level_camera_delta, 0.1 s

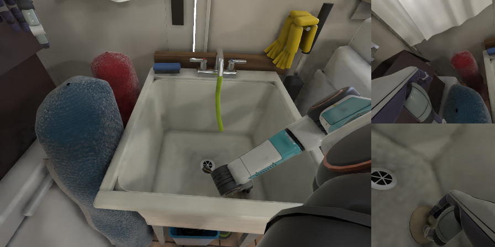R 198 685 311, 5 99 -9, 75 2 66, 26, tips 15 25 122, 21 66 123, 4 67 123, -12 65 120, -28 67 108. L -288 118 366, 0 100 0, 65 0 -76, 93, tips 15 10 122, 21 -103 119, 4 -105 123, -13 -106 119, -28 -102 98. Camera 715, 0 71 70, 100 0 0

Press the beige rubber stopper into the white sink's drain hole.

R500500500500500500491t500505500i500494499m500495500r500494500l500494500 L500500500
